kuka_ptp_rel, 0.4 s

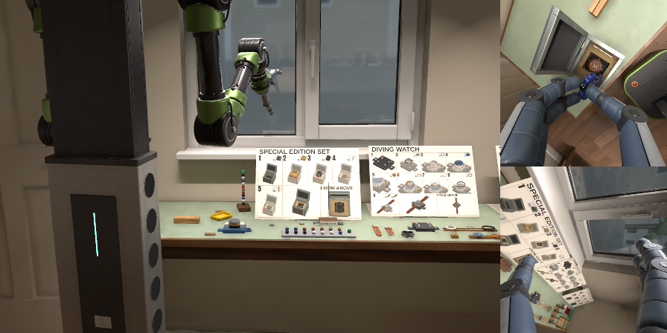R joints 11 1 135 0 -107 0, 563 -316 518, 91 -18 -36, 35 -7 93, 126, tips 0 -75 146, 12 74 147, -12 74 147. L joints -2 -9 109 22 -111 44, 423 182 234, 32 7 -94, -73 -62 -29, 5, tips 0 11 146, 12 -12 146, -12 -10 147. Torso joints 828. Base. Camera -1291 -650 656, 95 22 -21, 22 -98 -2

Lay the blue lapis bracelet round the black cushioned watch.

L: PTP_REL {A1 -1.16, A2 0.41, A3 -3.41, A4 -6.80, A5 1.17, A6 -11.13}
L: GRIP(0.0)
